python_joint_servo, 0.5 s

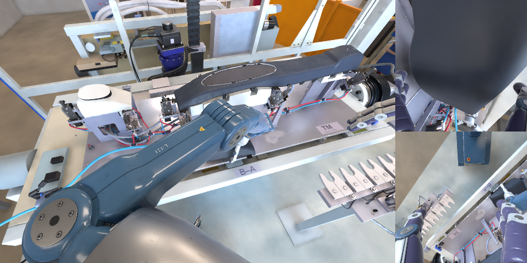R joints 161 0 86 0 -74 -90, 547 -225 455, 0 0 -100, 0 100 0, 126, tips 0 -75 146, 12 74 147, -12 74 147. L joints 96 -20 47 -30 -64 77, 630 151 53, -3 51 -86, -77 -55 -30, 126, tips 0 97 130, 12 -97 132, -12 -97 132. Torso joints 843. Camera 147 38 749, 54 31 -78, 49 -87 -1
right.servo_j([2.811, 0.000, 1.495, 0.000, -1.300, -1.571])
right.gripper.move(0.126)
right.move_thumb(0.000, -0.075, 0.146)
right.move_index(0.012, 0.074, 0.147)
right.move_middle(-0.012, 0.074, 0.147)
left.servo_j([1.671, -0.354, 0.825, -0.521, -1.116, 1.346])
left.gripper.move(0.126)
left.move_thumb(0.000, 0.097, 0.130)
left.move_index(0.012, -0.097, 0.132)
left.move_middle(-0.012, -0.097, 0.132)
torso.move(0.843)

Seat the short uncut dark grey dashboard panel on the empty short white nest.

right.servo_j([2.811, 0.001, 1.495, -0.001, -1.300, -1.571])
left.servo_j([1.648, -0.342, 0.816, -0.539, -1.103, 1.351])
left.move_thumb(0.000, 0.097, 0.129)
left.move_index(0.012, -0.096, 0.132)
